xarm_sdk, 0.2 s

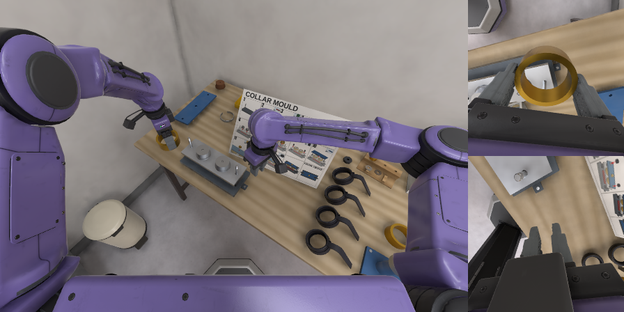R 442 -79 982, 0 0 -100, 64 -77 0, 20. L 570 249 994, 0 0 -100, 85 52 0, 81. Base. Head 0 55. Camera 124 1 1514, 57 0 -82, 0 -100 0
right.set_servo_cartesian([441.5, -78.7, 981.8, -179.9, 0.1, 39.6])
right.set_gripper_position(178)
left.set_servo_cartesian([569.7, 249.2, 993.7, -179.9, 0.0, 121.3])
left.set_gripper_position(732)
base.move(0.0, 0.0, 0.0)
head.move(0.0, 54.9)

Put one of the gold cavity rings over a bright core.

right.set_servo_cartesian([440.5, -79.2, 982.2, -179.9, 0.0, 39.6])
left.set_servo_cartesian([568.7, 248.8, 995.9, -179.9, 0.0, 121.3])
left.set_gripper_position(639)
base.move(0.1, 0.0, 0.0)
